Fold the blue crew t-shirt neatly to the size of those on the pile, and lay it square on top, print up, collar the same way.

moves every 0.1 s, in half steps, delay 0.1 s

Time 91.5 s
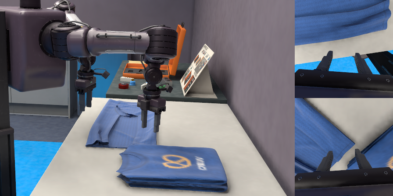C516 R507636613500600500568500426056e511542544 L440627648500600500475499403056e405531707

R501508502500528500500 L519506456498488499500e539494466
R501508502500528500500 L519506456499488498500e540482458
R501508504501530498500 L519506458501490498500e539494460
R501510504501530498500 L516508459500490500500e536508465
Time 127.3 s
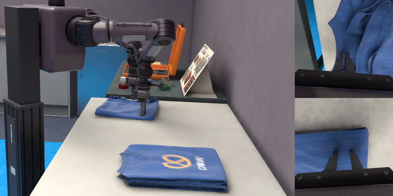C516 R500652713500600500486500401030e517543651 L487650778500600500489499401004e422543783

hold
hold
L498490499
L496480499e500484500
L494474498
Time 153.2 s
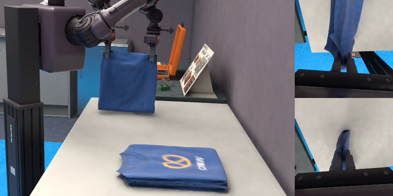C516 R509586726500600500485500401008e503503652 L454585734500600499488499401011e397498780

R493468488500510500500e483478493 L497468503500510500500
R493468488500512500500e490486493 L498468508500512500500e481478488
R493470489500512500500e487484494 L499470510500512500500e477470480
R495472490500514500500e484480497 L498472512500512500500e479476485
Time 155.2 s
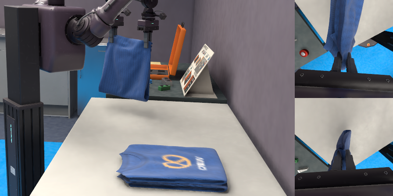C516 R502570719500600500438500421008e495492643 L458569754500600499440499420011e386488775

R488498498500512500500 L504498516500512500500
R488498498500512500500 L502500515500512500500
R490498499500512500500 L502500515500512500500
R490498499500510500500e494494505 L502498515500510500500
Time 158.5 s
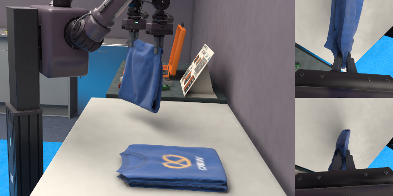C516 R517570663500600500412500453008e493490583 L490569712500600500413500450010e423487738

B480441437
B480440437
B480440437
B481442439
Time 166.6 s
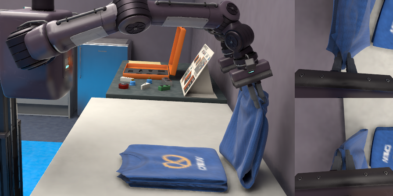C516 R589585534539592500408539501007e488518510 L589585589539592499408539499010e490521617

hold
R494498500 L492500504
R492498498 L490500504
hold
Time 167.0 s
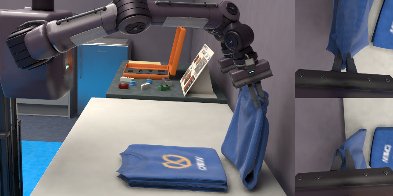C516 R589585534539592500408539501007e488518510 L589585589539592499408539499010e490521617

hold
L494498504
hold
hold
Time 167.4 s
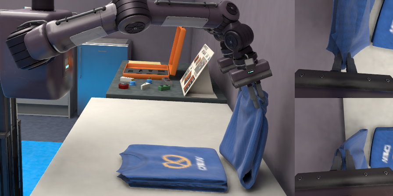C516 R589585533539592500408539501007e488518509 L589585589539592499408539499010e490520617

hold
hold
hold
hold
hold
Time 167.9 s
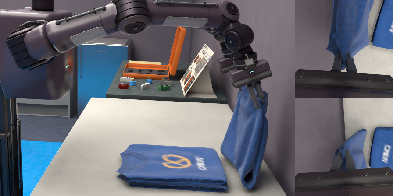C516 R589585533539592500408539501007e488518509 L589585589539592499408539499010e490520617

R494502500 L492502504
R492504502 L490506504
R490506502 L490508504
R488506502 L488508504e506518500
R486506502 L484508504
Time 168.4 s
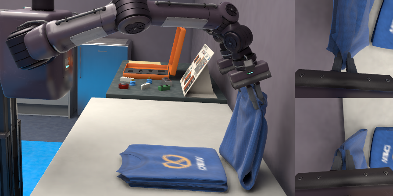C516 R588586534539592499408539501007e488518508 L588586589539592499408539499010e490520619

R484506502 L482508504
R480504502 L480504504
R478504500 L476504504
R474502500 L472502504
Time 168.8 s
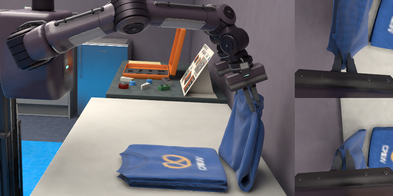C516 R585588534539592499408539501007e487518505 L586588590539592499408539499010e490520624

R468500502500500498500 L466500504
R460500502 L460500502500500498500
R456500500 L456500502
R456500502500500498500 L454500502500500498500
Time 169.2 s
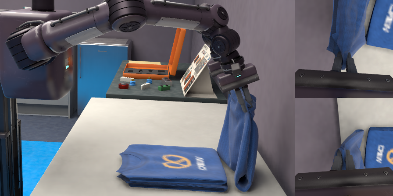C516 R579589534540592499408540501007e485516498 L579589590539592499408539499010e489516632

R456502502e488492474 L454502502
R454504500500500498500e488492476 L456504502500500498500
R454504500 L456506502
R454508500 L454508502
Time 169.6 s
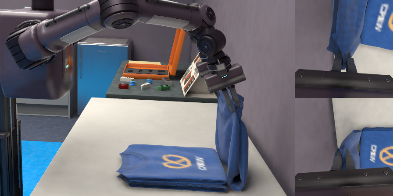C516 R570590534542591500409542501007e481514490 L570589590541591499409541499010e487513641

R456508502500500498500 L454508500500500498500
R458510502 L456510500
R460512502500500498500 L458512502500500498500
R460514502500500496500 L460514502500500496500e494496514
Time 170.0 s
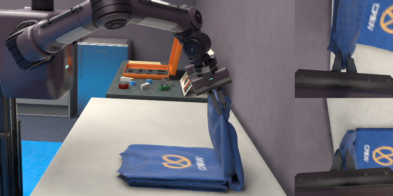C516 R560592535542591500409542501007e477514483 L560592590542591499409542499010e485512647

R460516500 L462516502e496498512
R462518500500500496500 L462518502500500498500
R464520500 L464518504500500496500
R468518500500502498500 L468518502
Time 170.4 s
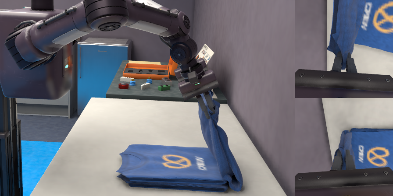C516 R552596535545589500411545501007e475515478 L552596591544590499410544498010e484512651

R470516500500502496500 L470518502500500496500
R472516500500500496500e496502494 L472518502
R474516500500500496500 L474516502500500496500
R476514500500500496500 L478516500500500496500
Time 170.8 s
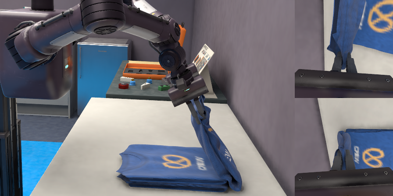C516 R546600535547588499412547502007e473516475 L546600591546589499411546499010e483513654

R478516500500500496500 L478516500500500496500
R482516500500500496500 L480514502
R484514502 L484512502500500498500
R490506502500500498500 L490508502
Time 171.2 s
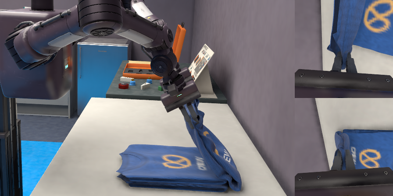C516 R541604535549587499413549501007e472518474 L541604591549587499413549498010e484514655

L496502502500500498500
hold
hold
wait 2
R500498500 L500496498
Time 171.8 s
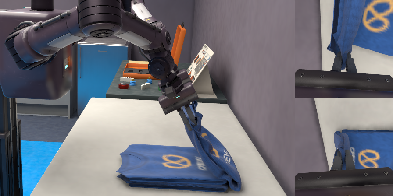C516 R540605535550587500413550501007e472518473 L540605591549587499413549498010e484515655

hold
L500498500
R498498502
hold
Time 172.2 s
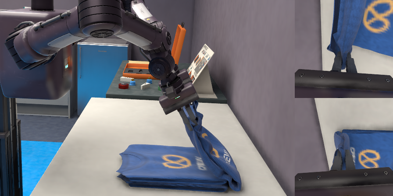C516 R541605535550587500413550501007e472518473 L541605590549587499413549499010e484515655

hold
hold
R492498500500500498500 L492498500
R486498500 L486498500500500498500
R482500498500500498500 L484498500
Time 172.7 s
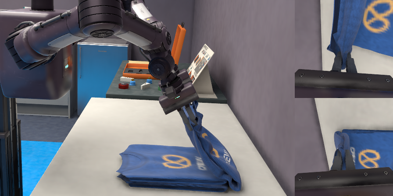C516 R540605535550586500414550501007e472518473 L540605590549587499413549498010e484515655

R482500500 L482500500502500496500e500494494
R482500500498500496500 L480502500e500494494
R480500498 L480502500500500498500e500500498
R478502498500500498500 L478502500500500498500e500502500
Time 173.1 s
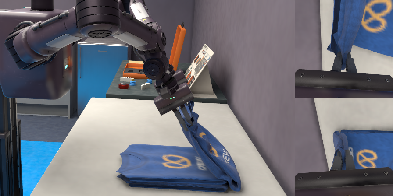C516 R537606535552586499414552501007e471518472 L537605590551586499414551499010e484514654

R478502500500500496500 L476504500500500496500e502504500
R478504500 L478504500e502502498
R478504500500500496500 L478504500500500496500e502500498
R478506500500500496500 L478504500500500496500e502502498
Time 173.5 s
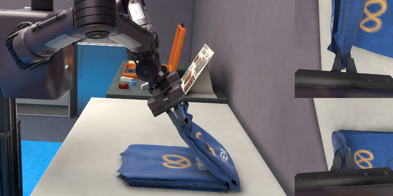C516 R533607534554584499416554501007e470519470 L533606590553585499415553499010e483514655

R478506500500502496500 L478506500500500496500e502502496
R480504500500500496500 L480506500500500496500
R482504500500500496500 L482504500500500496500
R482504500 L482506500
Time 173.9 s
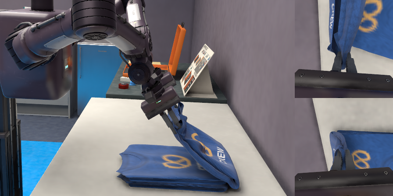C516 R528608534556583499417556501007e469519469 L528608590555583499417555499010e484513654

R486504502500500498500 L486504502500500498500
R490502502500500498500 L492502502500500498500
hold
hold
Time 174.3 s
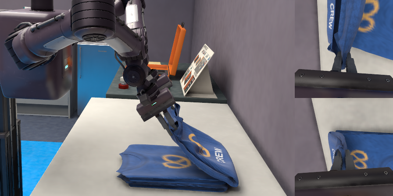C516 R526609534557582499418557501007e469520469 L526609590556583499417556499009e484514653

hold
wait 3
R494498500500500498500 L492498502500500498500
R488498500 L488500502
R484500502500500496500 L484500500500500496500
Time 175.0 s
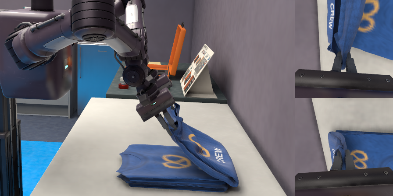C516 R525609534558582499418558501007e469520469 L526609590557582499418557499009e484514653

R484500502 L482500500
R482502502e504496506 L482502502500500498500
R480504502500500496500e504496506 L484504502500500496500
R482504502 L482504502
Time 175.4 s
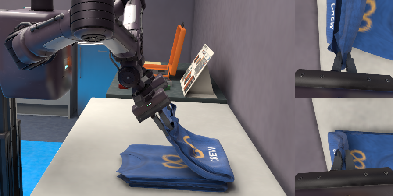C516 R522610534559581499419559501007e469520469 L522610590558581499419558499009e484514653

R482504502500500496500 L480504502500500496500
R480506502 L480504502
R480508502500500498500 L480508502500500496500
R482506502500500496500 L482508502
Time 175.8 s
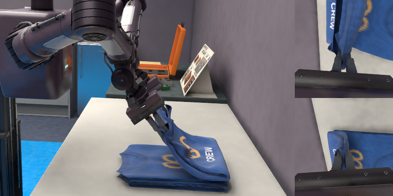C516 R519611534561579499421561501007e470520469 L519611590560580499420560499009e485514651

R482506502 L484506502500500498500
R484506502500500498500 L486506502500500498500
R488506502 L486506502500500498500
R492502500498500498500 L490502500
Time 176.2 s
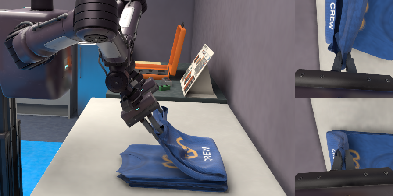C516 R515613535562578499422562501007e471521470 L516613590562579498421562499009e486515649

hold
hold
R498498502
hold
hold
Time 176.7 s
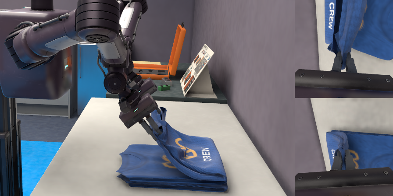C516 R514614535563578499422563501007e472521471 L515613590562578498422562499009e486515648

hold
R494504502500500498500 L494506502500500496500
R492512502500500496500 L492512502
R490516502500500494500 L490516502500500496500
R490516502e510522500 L490518502500500494500e508508478
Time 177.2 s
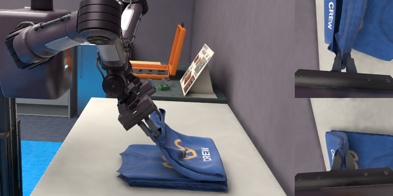C516 R514616535564577499423564501007e473522471 L514615590563577498423563499009e487516647

R488518502500500496500e510532498 L488520502500498494500
R488520502500500494500e512530502 L488520500500498496500
R488522502500500494500e512526504 L488522500500500494500
R490522502500500494500e512524506 L488522502500500494500
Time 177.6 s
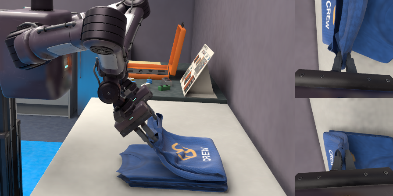C516 R512620535567574499426567500007e475527472 L512620590566575499425566498009e489518641

R488524502500500494500e514518512 L488524504500500494500
R486526502500500494500 L486526502500500494500
R488524502500500492500e518514522 L486524502500500494500e508514460
R488526502500500492500e520514524 L486524502500500494500e502504446
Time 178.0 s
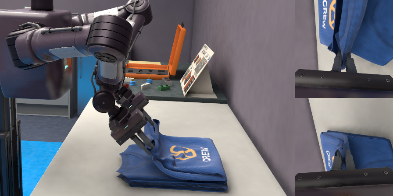C516 R509627535571571499429571500007e480533476 L509627591570572499428570499009e492524632

R488524502500500494500e516520518 L488524502500500494500e502512450
R486524502500502494500e514526516 L488526502500500494500e502524462
R488522504500500494500 L488524502500500494500e502526456
R490522504500500494500 L490522504500500492500e500524452
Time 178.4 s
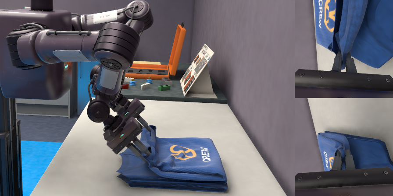C516 R507632535573568499432573501007e482537479 L507632591573569498431572498009e492526624

R490520502500500492500 L490522504500500492500e500528458
R488518502500500492500 L490520502500500492500
R490516504500500494500 L490518502500498494500
R494516504500500494500 L492516502500498494500e496526466
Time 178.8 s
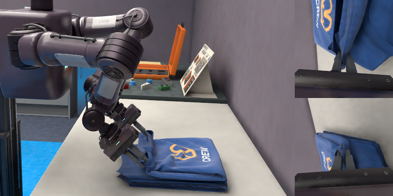C516 R506637535577564499436577501007e484543481 L506637591576565498435576498009e492533613

R494514504500500494500 L494516502500500494500e492514462
R494510504 L494514502e488506462
R494506502 L496506502500500498500e492500478
R496500502498500498500
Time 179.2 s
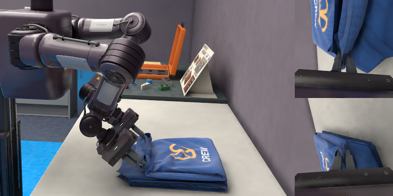C516 R505640535579562499438579501007e485547483 L505640591578562498438578498009e490537604

hold
hold
hold
hold
R500496502500500502540 L500498502500500500540
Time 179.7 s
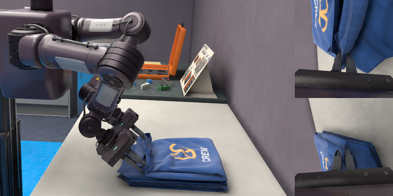C516 R505640535579561499439579500007e485549482 L505640591578562498438578498009e490536604

R502492502500500502540 L502494502500500502540
R504488502500500502540 L502490504500500504540
R504486502500502502538 L504488502500500502540
R504488502500502504500 L504488502500500504527
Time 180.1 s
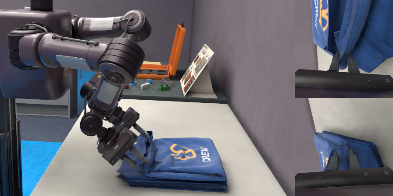C516 R506639535578562499438578500028e485545483 L506639591577563498437577498025e490534606

R502490500500500506500 L504488502500498506500
R502492502498500508500 L502492502500500506500
R502490506500500506500e504464516 L502492502500500506500
R500494504 L500494500500500504500
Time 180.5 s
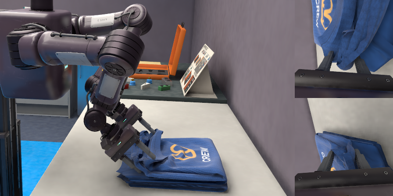C516 R507636535575566498434575501052e485539483 L507636591575566498434575498052e491528613

hold
hold
hold
hold
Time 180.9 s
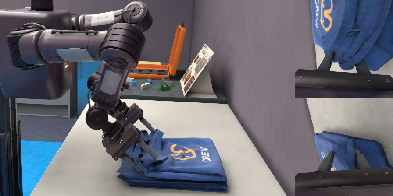C516 R507636535575567499433575501052e485538484 L507636591574567498433574498052e491527613

hold
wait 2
R496498506
hold
hold
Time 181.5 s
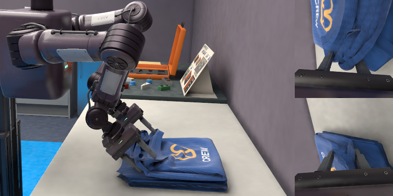C516 R507636536575567499433575501052e485539484 L507636591574567498433574498052e491527613

hold
hold
R494500502500500502500 L494500502500500502500
R490500502500500504500 L490502502500500504500
R488500504498500506500 L488502502500500504500
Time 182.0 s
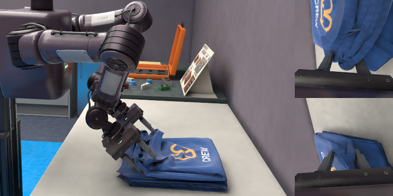C516 R507636535574567499433574501052e485538484 L507636591573568498432573498052e491527614

R488500504500500506500 L488500500500500504500
R486500502500500504500 L488500500500500506500
R484500502500500506500 L486502500500500506500
R484502504500500506500 L484502502500500506500
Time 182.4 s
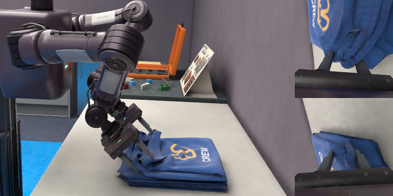C516 R505637535571570499430571501052e485539483 L505637591571571499429571499052e491526615

R486502502500500506500e494504488 L484502502500500506500
R484502502500500508500e490508480 L484502502500500508500
R484500502500500508500e490508480 L484502500500500508500
R482500504500500508500e492508484 L484502500500500508500
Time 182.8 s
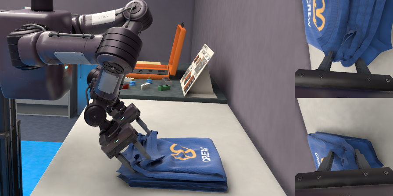C516 R502638535567574499426567501052e483540480 L502637591567574499426567499052e491526617

R484500502500500506500e492510482 L484502502500500508500
R484500502500500506500e492512482 L486500502500500506500
R486500502500500506500e492512484 L486500500500500506500
R486500504500500506500e496508492 L486500500500500506500
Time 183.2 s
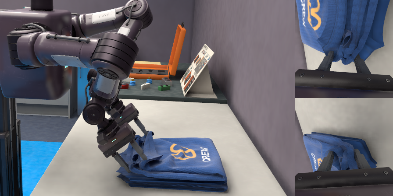C516 R499638536563578499422563501052e481543475 L499638591562578499422562499052e491524620

R488500504500500506500 L488502502500500504500
hold
L496500502
hold
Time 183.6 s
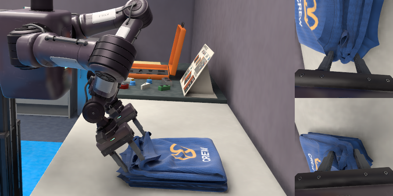C516 R497638536560580499420560501052e480544475 L497638591560580499420560499052e491524620

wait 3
R494500502498500502500 L494500502500500504500
R490500502498500504500 L490500502500500506500
R488498502500500504500 L488500500498500506500
R486498502500500506500 L486500500500500506500
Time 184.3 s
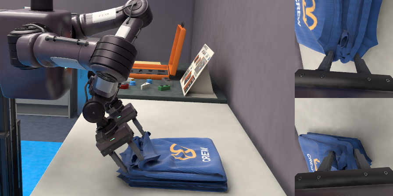C516 R496639536559581499419559501052e481544475 L496638591558581499419558499052e491524622

R484500502500500508500 L486500500500500506500
R484500502500500508500 L486500502500500506500
R484500502500500508500 L484502502500500508500
R484500502500500508500 L482502502500500508500
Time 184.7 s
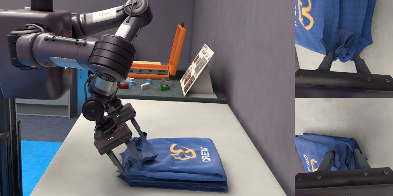C516 R493639536554584499416554501052e480543474 L494638591554584499416554499052e491523624

R484500502500500508500 L482500502500500508500
R484500502500500508500 L484500500500500508500
R484500502500500508500 L484500500500500508500e500492514
R484500502500500508500 L484500502500500508500e498492510
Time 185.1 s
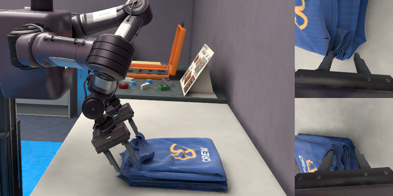C516 R490639536549587499413549501052e479543473 L490639591549587499413549499052e491523627

R484500502500500508500 L484500502500500508500
R486500502500500506500 L484500500500500508500
R486500502500500506500 L486500500500500508500
R486500502500500506500 L488500502500500506500
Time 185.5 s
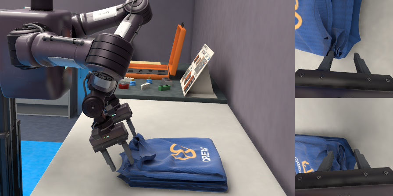C516 R487640536544590500410544501052e479542473 L487639591543590499410543499052e491521628

R488500502500500506500 L488500502500500506500
R490498502500500506500 L488500500
R492498502
L496500500500500502500
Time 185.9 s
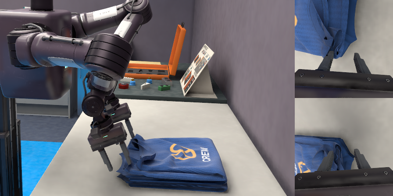C516 R485640536539592500408539501052e478542472 L485639591539592499408539499052e491522630

hold
hold
L498498502
hold
hold
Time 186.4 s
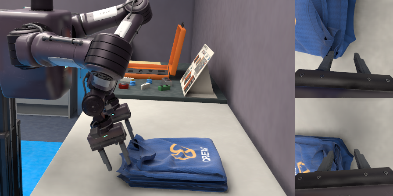C516 R485640536539592500408539501052e478542472 L485639591538592499408538499052e491521630

R500500500
hold
hold
hold
